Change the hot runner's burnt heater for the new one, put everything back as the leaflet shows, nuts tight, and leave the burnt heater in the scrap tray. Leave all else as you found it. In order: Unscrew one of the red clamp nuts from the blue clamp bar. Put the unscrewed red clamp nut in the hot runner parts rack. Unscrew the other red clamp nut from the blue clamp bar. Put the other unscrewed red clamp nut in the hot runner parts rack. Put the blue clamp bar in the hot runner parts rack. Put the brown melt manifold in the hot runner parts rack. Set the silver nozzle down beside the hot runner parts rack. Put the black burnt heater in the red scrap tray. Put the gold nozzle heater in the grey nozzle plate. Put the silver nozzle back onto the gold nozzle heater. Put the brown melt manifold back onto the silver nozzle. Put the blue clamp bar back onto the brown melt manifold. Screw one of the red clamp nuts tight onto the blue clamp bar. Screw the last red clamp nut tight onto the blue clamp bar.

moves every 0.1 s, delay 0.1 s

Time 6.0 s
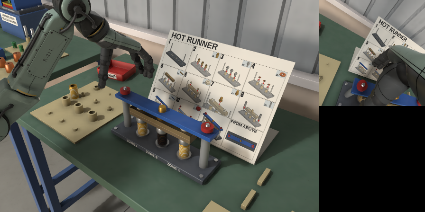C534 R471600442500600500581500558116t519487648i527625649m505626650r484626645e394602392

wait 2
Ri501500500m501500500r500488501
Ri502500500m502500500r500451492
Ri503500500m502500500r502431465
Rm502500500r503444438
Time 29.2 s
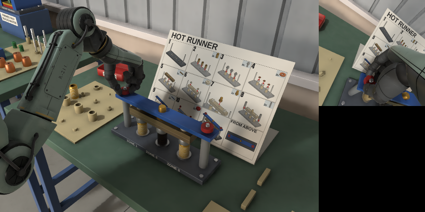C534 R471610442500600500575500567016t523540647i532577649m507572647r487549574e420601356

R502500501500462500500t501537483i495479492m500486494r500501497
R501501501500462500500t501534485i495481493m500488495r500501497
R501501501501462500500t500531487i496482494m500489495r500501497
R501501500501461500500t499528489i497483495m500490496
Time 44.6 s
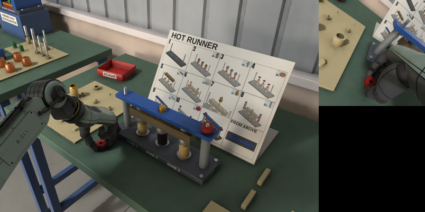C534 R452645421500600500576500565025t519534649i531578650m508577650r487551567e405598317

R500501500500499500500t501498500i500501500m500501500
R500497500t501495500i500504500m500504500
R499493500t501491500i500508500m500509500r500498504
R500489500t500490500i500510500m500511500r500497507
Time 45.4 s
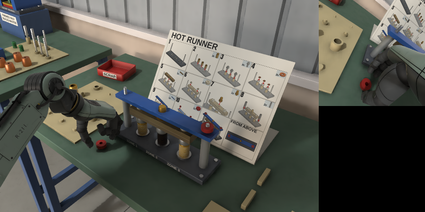C534 R452639421500600501577500564050t519522648i531591650m508590650r487548577e405599318

R511468496500509500500
R515462496499511500500
R518457495499513500500
R521454494499514500500
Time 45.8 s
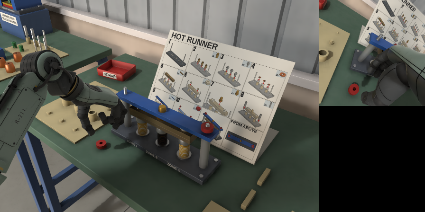C534 R457625419500600501585499553051t519521648i531591650m508591650r487548579e407600324

R525455492499515500500
R531460491499516500500
R536465490499517500500
R542475488499516500500
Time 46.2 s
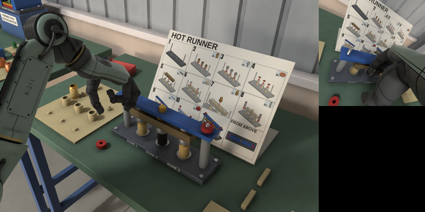C534 R468606415500600501595500532051t519521648i531591650m508591650r487548579e412602340

R548483486499516500500
R550490484499516499500
R550496484499515499500
R550501485499514499500
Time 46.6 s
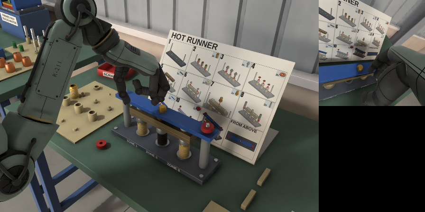C534 R488597409499600501600500508051t519521648i531591650m508591650r487548579e422601353

R550503486499514499500
R549503486499514499500
R546502486499513499500
R540504487500511499500
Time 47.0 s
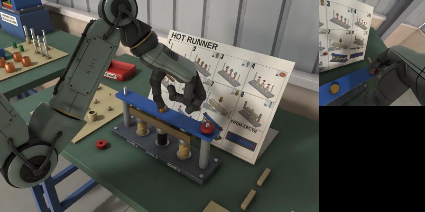C534 R510598402499600500599501487051t519521648i531591650m508591650r487548579e433599359

R533506490500510499500
R525509493499509498500
R518511495499507498500
R511511497500505499500
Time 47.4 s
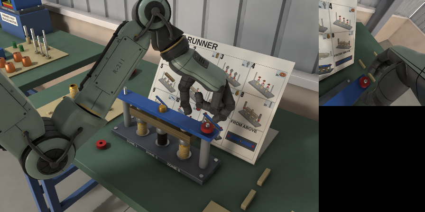C534 R524601398499600500596501471051t519521648i531591650m508591650r487548579e440596362

R504511499500504499500
R501513499
R500515500
R500512500500500500500
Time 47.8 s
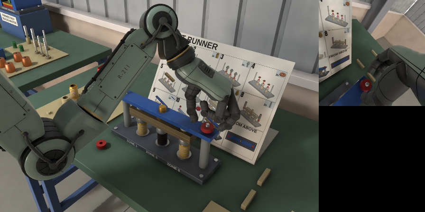C534 R527606397500600500594500466051t519521648i531591650m508591650r487548579e440597361

R500508500
R500504500
hold
R500500500
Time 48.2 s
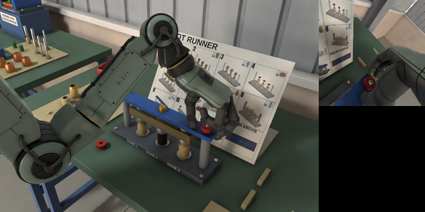C534 R527610397500600500594500465051t519521648i531591650m508591650r487548579e438597360

hold
Rt500502500i500498500m500498500
R500500501t500506500i500495500m500494500
Rt500509500i500492500m500491500
R499500501t500510500i500490500m501490500
R499500500500501500500t500510500i500489500
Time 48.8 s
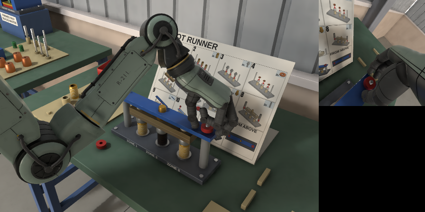C534 R527610397500600500594500466040t520527649i531586650m508585650r487548579e438597360

Rt500504500i500495500m500494500
R500500500500496500500t500499500m500499500
R500501500500481500500t501516495i498492497m499492496r500501499
R500501500500467500500t503533488i497484495m499485493r500500497
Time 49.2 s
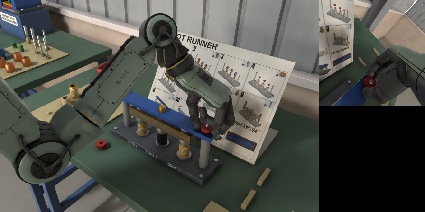C534 R527610397500600500594500467026t520533649i531578650m508578650r487548579e438597360

R500500499501462500500t503535486i498484494m499483492r500500496
R500500499501462500500t503538484i498482493m499482492
R500500499500463499500t504542480i497479492m499479490r500500497
R501500499501462499500t504543480i496479492r500500497
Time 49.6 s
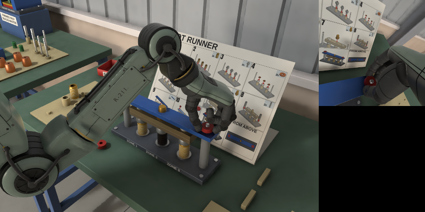C534 R527610397499600500598501520021t521536648i531575649m507576649r487548575e435599353

R501500500501462500500t503541481m501481491r500501497
R501500500500462500500t503539482i497480492m501482492r500501497
R501500500500461500500t502536484i497481493m501484493r500501497
R501500500501460501500t501533486i497483494m500485493r500501497
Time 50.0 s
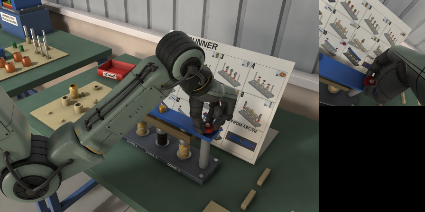C534 R527610397501600500570500571020t521537648i531576649m507576649r487549571e439598350

R501500500500459501500t501531488i497485495m500486494
R501500500500460500500t501529489m500487494r500501498
R501500500501473501500i497486495r500502499
R501500500500490501500t501528490m500487495
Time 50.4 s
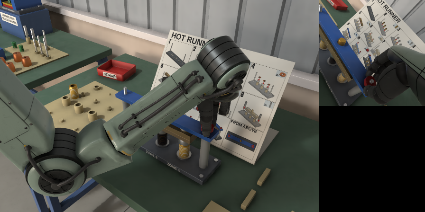C534 R527610397501600500516500599021t520536648i532575649m508576649r487550568e453594350

hold
Rt501530489i497485495m500486494
hold
Rt502531488i497484495m499485494
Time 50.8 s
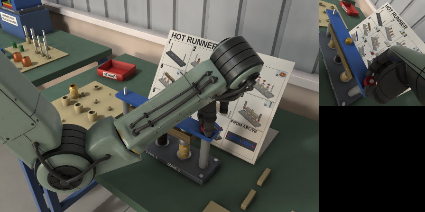C534 R527610397500600500507500600021t519536648i532575649m508576649r487552568e455592350

Rt501519494i498490497m499491496
Rt500503499i499498499m500498499
R504501504500501500500t500499500i500501500m501500500
R513501514500503500500m501501500
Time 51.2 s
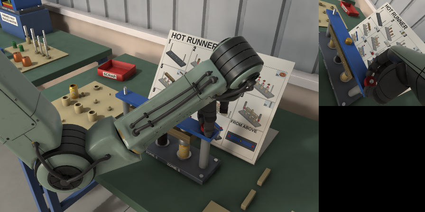C534 R527610397500600500507500600023t520534648i532576649m508577649r487552568e455592350

R518500523500504500500t499501499i500501500
R514501527500504500500t499506499i500502500m500502500
R503501527500504500500t502506498i500505500m500505500
R490499523500505500500t504500499i500508500m500508500r500498505
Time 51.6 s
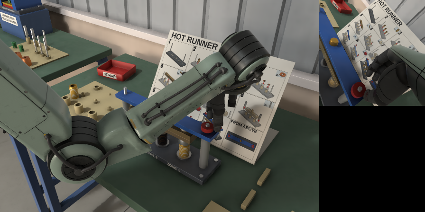C534 R533611406500600500513500599029t517530648i532578649m508578649r487552568e460590354

R482499513501505499500t503493501i499509501m500509501r500497508
R480500499501505499500r500497508
R483500487500504500500t500494501r500499506
R491501480500504501500t500492501i500501500m500501500r500500504
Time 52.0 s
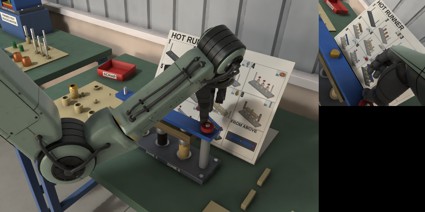C534 R526610410501600500520500598038t520531648i531587650m508588650r487549576e454593355

R501501477500505501500t498490501
R512501478500505500500t495488502r500500501
R519501485500504500500t493491501
R523501497500504500500t492496500
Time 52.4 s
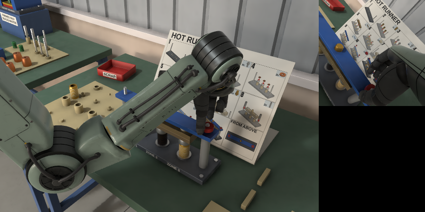C534 R527610401500600500527500596050t523519649i531588650m508588650r487549579e451594352

R520500509500504500500t495501499
R513500517500504500500t498503499
R504500520500504499500t500505500
R492500519500504499500t502506500
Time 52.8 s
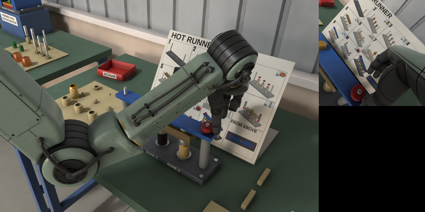C534 R535610405500600500533500594053t514517648i531588650m508588650r487549579e456592353

R483499514500504500500t506507500
R477500504500505500500t511506501
R478502491500505500500t512499501
R486502480500505501500t510493502
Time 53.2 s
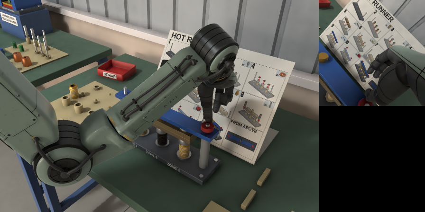C534 R529610410501600500539500592036t517533647i531588650m508588650r487549579e451594355

R498502475500505501500t505490502
R510502477500505500500t499489501
R519501485500505500500t496492500
R522500496500504500500t492496500
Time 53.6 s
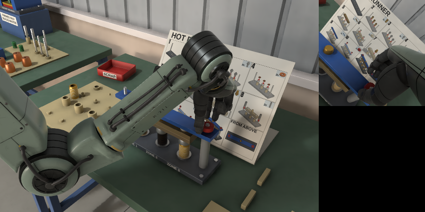C534 R528610401500600500545500589049t528521649i531588650m508588650r487549579e447596351

R521500506500504500500t492502500
R516500515500504500500t493506500
R507499521500504499500t496510499
R494499522500505499500t500511499
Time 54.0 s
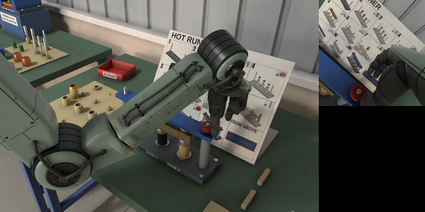C534 R536610404499600500551500586054t515515649i531588650m508588650r487549579e453593353

R484499516500505500500t505510499
R478500504500505500500t509505500
R478501491500505500500t509498501
R485501481500505500500t507493502
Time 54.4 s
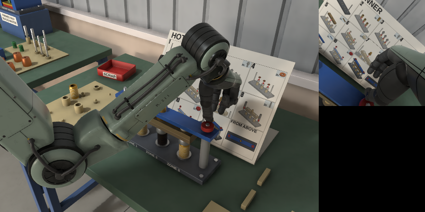C534 R531609409500600500557500582035t518534646i531588650m508588650r487549579e449595355

R495502476500505500500t502488503
R507502476500504501500t497487502
R513501482500503501500t493489501
R510501491500502500500t490495500
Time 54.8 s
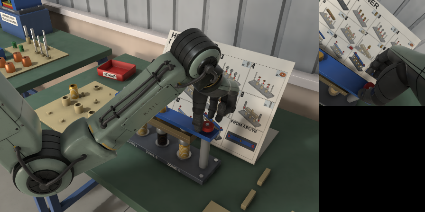C534 R529609400500600500562500578049t528521649i531588650m508588650r487549579e444597352

Rt491500500
R500500500t495502500
Rt499504500
R499499500t502504500
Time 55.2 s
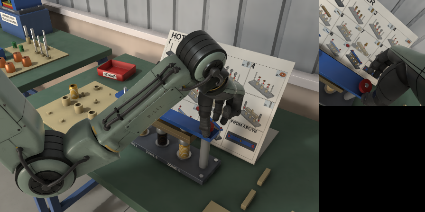C534 R531610399500600500563500577050t517519649i531588650m508588650r487549579e445596351

R501500500t503504499
R508500502t503504499
R515500505t502505499
R516500512t501507499
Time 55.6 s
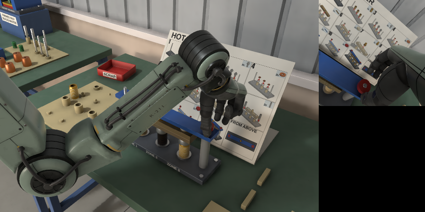C534 R533610399500600500563500577051t519518649i531588650m508588650r487549579e446596351

R513501519t502510499
R501500523t504510499
R488499522t506508500
R479499512t508503501
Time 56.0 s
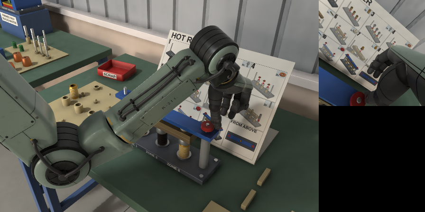C534 R537610406500600500563500578040t515529647i531588650m508588650r487549579e451594354

R477501498t507497501
R483501487t503494501
R490500480t500493501
R500501479t496491501
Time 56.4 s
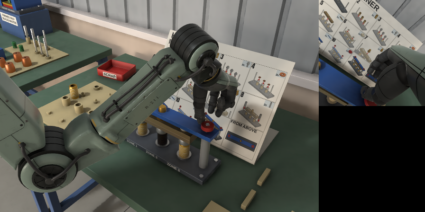C534 R528609405500600500563500578038t527532648i531588650m508588650r487549579e445596354

R510501481t493491501
R517500488t489493501
R522500498t488500500
R521500509t491505499
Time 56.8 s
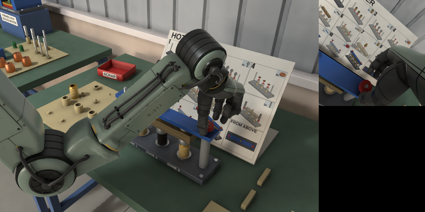C534 R532609399500600500563500577053t522516650i531588650m508588650r487549579e446596351

R515500518t496508499
R502500522t500506499
R489499522t502505500
R480499512t505502500
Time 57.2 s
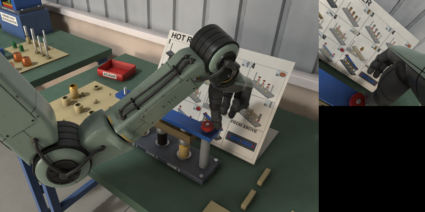C534 R537609406500600500563500578044t512526648i531588650m508588650r487549579e451594354

R476500499t507498501
R480501489t507494502
R487503480t505489502
R498503476t500486502
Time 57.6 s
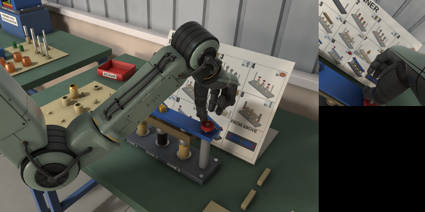C534 R529608407500600500563499578035t524534647i531588650m508588650r487549579e446596354

R508502477t495485502
R517501485t492491501
R522501496t491498500
R519500508t494502499
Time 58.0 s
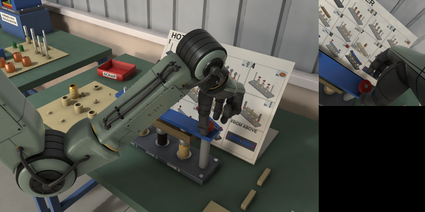C534 R533609399500600501563500577053t521516650i531588650m508588650r487549579e446596351

R513500516t497504499
R502500521t500506499
R492499522t503507500
R483500513t506505500
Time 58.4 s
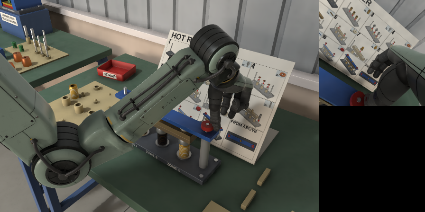C534 R537609406500600500563500578048t511521648i531588650m508588650r487549579e451594354

R475500503t511502501
R476501491t511496501
R482502481t507490502
R491502473t501489502
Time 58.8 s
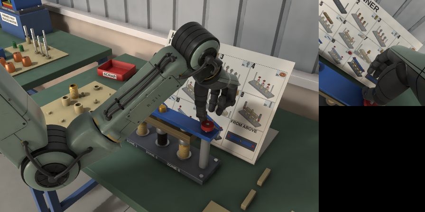C534 R529609406500600500563500578039t524530648i531588650m508588650r487549579e446596354

R497501470t498492501
R499501479t497497500
Rt496501500
hold
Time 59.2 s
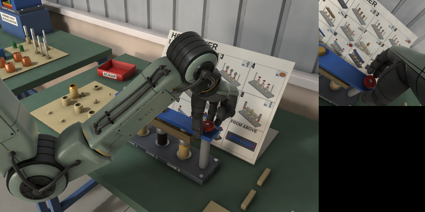C534 R527609396500600501563499577048t522521649i531588650m508588650r487549579e442598350

Rt498502500
Rt499502500i500498500m500499500
Rt500505500i500495500m500495500
Rt500508500i500492500m500492500
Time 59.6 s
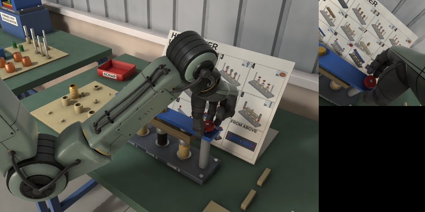C534 R527609396500600500563500577045t519524649i531587650m508588650r487549579e442598350

R500500501500501500500t500510500i500490500m500490500
R500499502t500506500i500494500m500495500
Rt500505500i500495500m500495500
R500499500500499500500t500502499i499498499m500499499
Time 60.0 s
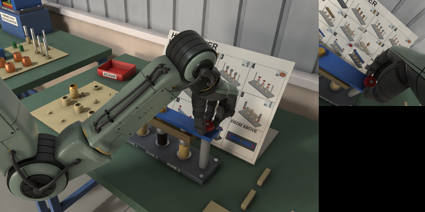C534 R527609397500600500564500577027t520533649i531578650m508578650r487549579e442598350

Rt501510497i499495498m500496498r500500498
R500499500t501517495i499492497m499493497r500500496
Rt501519494i499490497m499492497
R500498500m500491497r500500497
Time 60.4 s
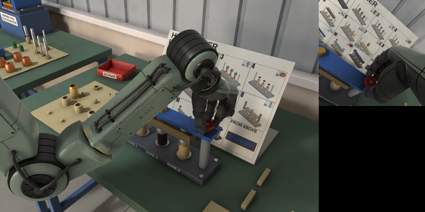C534 R527609397500600500563500577023t520535648i531576650m508577649r487549576e442597350

Rt502517495r500500497
R501498500r500500497
R501497500r500501497
R501496500r500501497
